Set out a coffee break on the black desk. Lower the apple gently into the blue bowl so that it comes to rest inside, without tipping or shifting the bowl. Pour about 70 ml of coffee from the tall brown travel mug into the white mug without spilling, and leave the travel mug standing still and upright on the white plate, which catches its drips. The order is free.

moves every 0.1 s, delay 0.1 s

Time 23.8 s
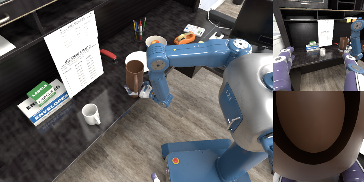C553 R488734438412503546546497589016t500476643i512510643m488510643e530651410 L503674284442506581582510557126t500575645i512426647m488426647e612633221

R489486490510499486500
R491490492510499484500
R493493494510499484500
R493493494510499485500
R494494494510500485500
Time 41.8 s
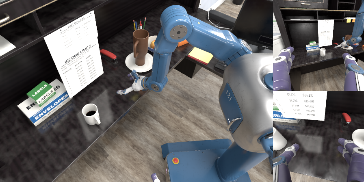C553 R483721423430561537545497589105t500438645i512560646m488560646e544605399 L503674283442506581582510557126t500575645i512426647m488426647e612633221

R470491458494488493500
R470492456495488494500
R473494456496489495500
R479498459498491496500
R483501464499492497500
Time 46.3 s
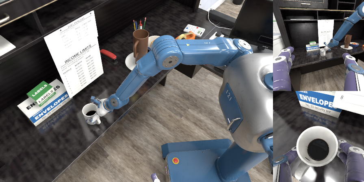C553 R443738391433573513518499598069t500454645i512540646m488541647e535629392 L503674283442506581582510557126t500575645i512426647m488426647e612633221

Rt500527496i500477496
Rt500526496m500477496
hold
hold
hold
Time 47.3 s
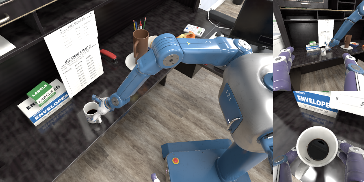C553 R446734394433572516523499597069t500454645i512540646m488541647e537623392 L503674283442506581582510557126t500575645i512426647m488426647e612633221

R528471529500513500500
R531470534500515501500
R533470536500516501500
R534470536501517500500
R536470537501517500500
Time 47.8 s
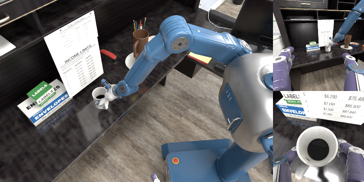C553 R459720410438572531545500589069t500454645i512540646m488541647e544606396 L503674283442506582582510557126t500575645i512426647m488426647e612633221

R536471535500515500500
R536470535501514500500
R535470534501514500500
R535470534502513498500
R535469533503511495500
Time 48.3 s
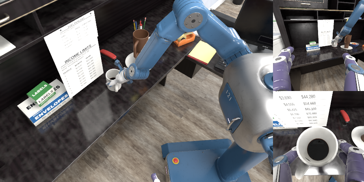C553 R476705429449572546567500575069t500454645i512540646m488541647e555591406 L503674283442506582582510557126t500575645i512426647m488426647e612633221

R535468533505510492500
R536468533506510490500
R534470533506510488500
R534469534506510486500
R533470534506509485500
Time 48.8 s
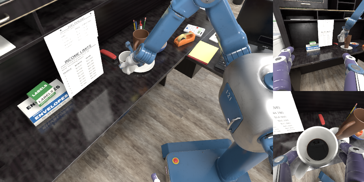C553 R494690446470575559577482562069t500454645i512540646m488541647e567581423 L503674283442506582582510557126t500575645i512426647m488426647e612633221

R534470535506509485500
R533471537506509485500
R531474537505510485500
R530477538505510484500
R528480539504510484500
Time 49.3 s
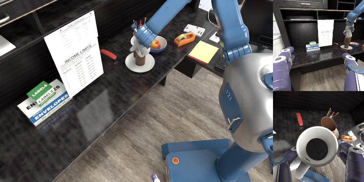C553 R510676464499573568577457547069t500454645i512540646m488541647e577582443 L503674283442506582582510557126t500575645i512426647m488426647e612633221

R526484540504511484500t500526496i500479496m500478496
R524488540503511485500
R521494538503511485500
R518499536502511486500
R514502532502511488500
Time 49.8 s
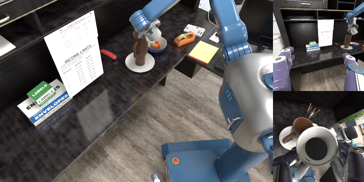C553 R521672484530566569569435532069t500453645i512540646m488540647e577593460 L503674284442506581582510557126t500575645i512426647m488426647e612633221

R510503526501509491500
R508504519501507493500
R507504515501505494500
R506504513500505495500
R505503512500505496500
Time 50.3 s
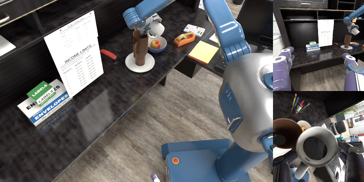C553 R523675495548560564563426522069t500453645i512540646m488540647e571601463 L503674283442506581582510557126t500575645i512426647m488426647e612633221

R505501508
hold
R505497501500500499500
L514496495
hold
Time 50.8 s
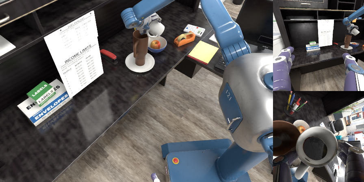C553 R524676497551559563561424521069t500453645i512540646m488540647e570602464 L503674284442506581582510557126t500575645i512426647m488426647e612633221

hold
hold
hold
hold
hold
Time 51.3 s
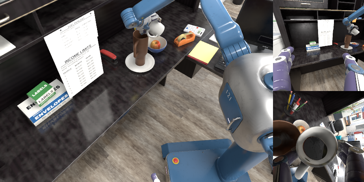C553 R524676497551559563561424521069t500453645i512540646m488540647e570602464 L503674283442506581582510557126t500575645i512426647m488426647e612633221

hold
hold
hold
hold
hold
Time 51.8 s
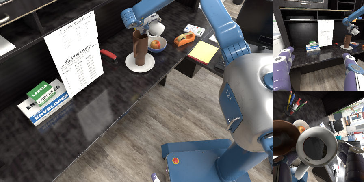C553 R524676497551559563561424521069t500453645i512540646m488540647e570602464 L503674283442506581582510557126t500575645i512426647m488426647e612633221

hold
hold
hold
R504498500500501497500
R503500500500501494500
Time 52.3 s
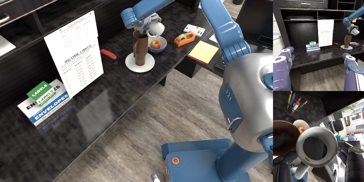C553 R524676497552558563561424521069t500453645i512540646m488540647e569602463 L503674283442506581582510557126t500575645i512426647m488426647e612633221

R502501501499500492500
R502501501499500491500
R503500501499500491500
R503500501499500491500
R503498500499501492500
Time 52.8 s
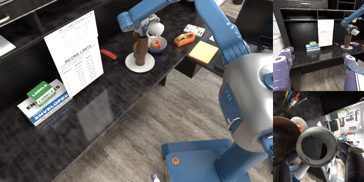C553 R523678498560551562549416522069t500453645i512540646m488540647e561605459 L503674283442506581582510557126t500575645i512426647m488426647e612633221

R503496500500501494500
R503495500500500495500
R503495501500500495500m500479496
R503496501500500496500
R504496501500501497500
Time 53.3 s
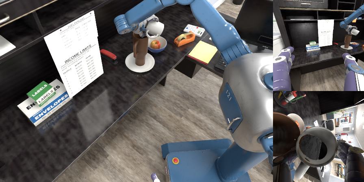C553 R522677498565545562540411522069t500453645i512540646m488540647e558607456 L503674283442506581582510557126t500575645i512426647m488426647e612633221

R504496500500501497500
hold
R504497501500500499500
R504497501500500499500
hold
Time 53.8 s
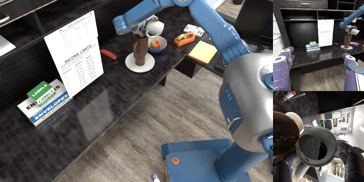C553 R522677498566543561537410523069t500453645i512540646m488540647e557608456 L503674283442506581582510557126t500575645i512426647m488426647e612633221

hold
hold
hold
hold
hold
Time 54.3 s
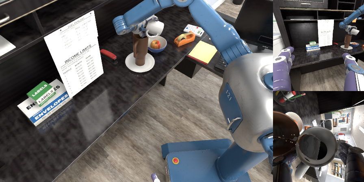C553 R522677498566543561537410523069t500453645i512540646m488540647e556608455 L503674283442506581582510557126t500575645i512426647m488426647e612633221

hold
hold
hold
hold
hold
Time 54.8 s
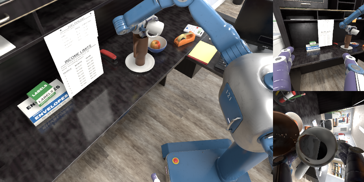C553 R522677498566543561537410523069t500453645i512540646m488540647e556608455 L503674283442506581582510557126t500575645i512426647m488426647e612633221

hold
hold
R505497500
hold
hold
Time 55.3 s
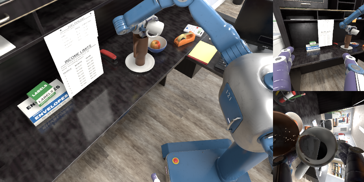C553 R522677498566543561537410523069t500453645i512540646m488540647e557607456 L503674283442506581582510557126t500575645i512426647m488426647e612633221

hold
hold
hold
hold
hold
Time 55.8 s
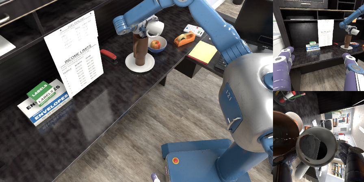C553 R522677498566543561537410523069t500453645i512540646m488540647e557607456 L503674283442506581582510557126t500575645i512426647m488426647e612633221

hold
hold
hold
hold
hold
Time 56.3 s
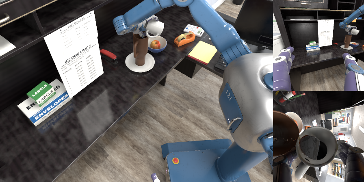C553 R522677498566543561537410523069t500453645i512540646m488540647e557607456 L503674283442506581582510557126t500575645i512426647m488426647e612633221

hold
hold
hold
hold
hold
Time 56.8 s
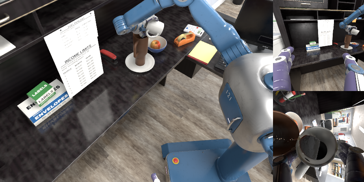C553 R522677498566543561537410523069t500453645i512540646m488540647e557607456 L503674283442506581582510557126t500575645i512426647m488426647e612633221

hold
hold
hold
hold
hold
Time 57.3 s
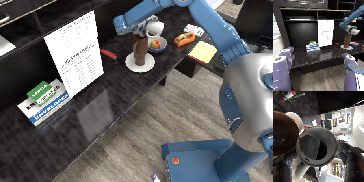C553 R522677498566543561537410523069t500453645i512540646m488540647e557607456 L503674283442506581582510557126t500575645i512426647m488426647e612633221

hold
hold
hold
hold
hold
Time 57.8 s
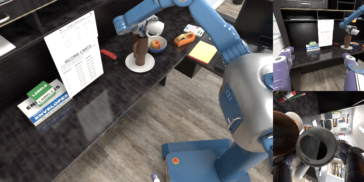C553 R522677498566543561537410523069t500453645i512540646m488540647e557607456 L503674283442506581582510557126t500575645i512426647m488426647e612633221

hold
hold
hold
hold
hold
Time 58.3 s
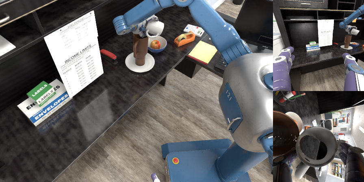C553 R522677498566543561537410523069t500453645i512540646m488540647e557607456 L503674283442506581582510557126t500575645i512426647m488426647e612633221

hold
hold
R505497501500501501500
R505498501500501503500
R506499500501500505500
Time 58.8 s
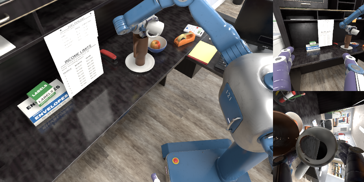C553 R522677498566544561538410523069t500453645i512540646m488540647e557607456 L503674283442506581582510557126t500575645i512426647m488426647e612633221

R507499500501500507500
R507498500501501509500
R507496500501501511500
R508494501501500512500
R507491500501500513500
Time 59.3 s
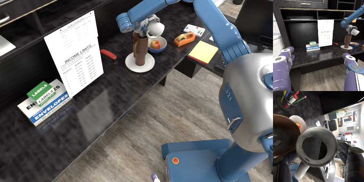C553 R523678497558553562552418522069t500453645i512540646m488540647e565603461 L503674283442506581582510557126t500575645i512426647m488426647e612633221

R505488493501499510500
R502486486501498508500
R499485480501496508500
R497484475501494509500
R494486470500493511500
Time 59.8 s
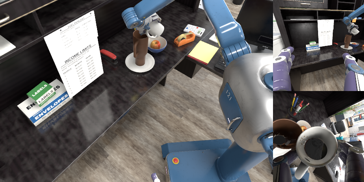C553 R522672491543562566566429524069t500453645i512540646m488540647e573595460 L503674283442506581582510557126t500575645i512426647m488426647e612633221

R491489467499492513500
R487494466499491514500
R484499466499491514500
R482505466498491514500
R480509467497490515500
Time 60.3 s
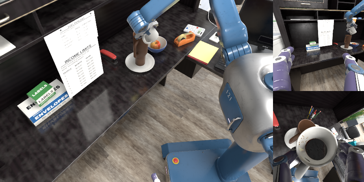C553 R513670473516569570576446536069t500453645i512540646m488540647e576584444 L503674283442506581582510557126t500575645i512426647m488426647e612633221

R479512468496490515500
R478514468496490515500
R477517469495490514500
R477520470495490514500
R476522470494490514500
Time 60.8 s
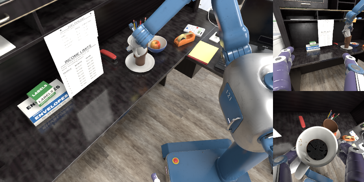C553 R500678456485574566579469552069t500453645i512540646m488540647e572580428 L503674283442506581582510557126t500575645i512426647m488426647e612633221

R476523469494489514500
R475524469494489513500
R474526468494489512500
R473527466494488510500
R473528466495488507500
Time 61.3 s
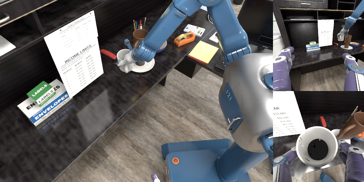C553 R485692439457573553572493569069t500453645i512540646m488540647e562584412 L503674283442506581582510557126t500575645i512426647m488426647e612633221

R474528466497488504500
R474528465498487502500
R474528464499486501500
R474527465499487501500
R475527465499487501500
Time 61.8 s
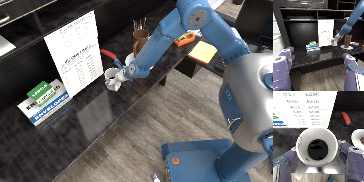C553 R469707420443572540556499583069t500453645i512540646m488540647e551597398 L503674283442506581581510557126t500575645i512426647m488426647e612633221

R475527465499486500500
R475528466499486500500
R475529467499485501500
R477528470500486501500
R479527474500487501500
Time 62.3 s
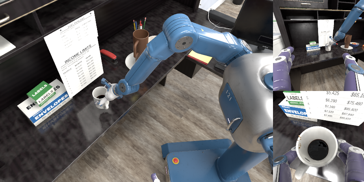C553 R454722401436573525535499594069t500453645i512540646m488540647e541613391 L503674283442506581582510557126t500575645i512426647m488426647e612633221

R484523480499490500500
R490518486499492500500
R494513491500493501500
R496511493500494501500
R500509497
